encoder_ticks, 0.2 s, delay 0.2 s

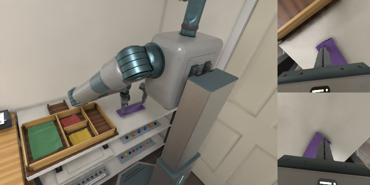R joints 57 44 -105 115 45 -65 -30, 439 -202 51, 9 5 -99, -91 -40 -10, 3. L joints 45 20 -90 104 42 -84 -30, 435 13 36, 7 -4 -100, 90 -43 8, 3. Torso joints 928. Base. Camera -319 550 855, 62 -56 -56, -60 -79 12
2702,2549,856,3358,2561,1303,1710,3,2563,2274,1029,3228,2522,1098,1709,3,928,0,0,2048

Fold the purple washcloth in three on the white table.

2708,2544,867,3347,2589,1291,1727,0,2574,2273,1053,3229,2549,1073,1734,0,928,0,0,2048
